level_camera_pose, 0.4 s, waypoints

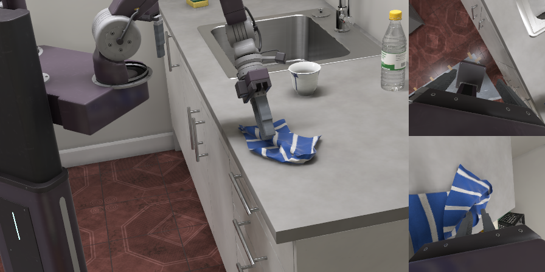R 86 744 1435, 17 76 -63, 20 -65 -73, 24. L -231 659 1847, 0 100 0, 83 0 -55, 110. Camera 787, -4 46 89, 100 9 0
R521686609517576437520435427024 L442665712500600500583500445110

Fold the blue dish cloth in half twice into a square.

R522685609517576437520435427024
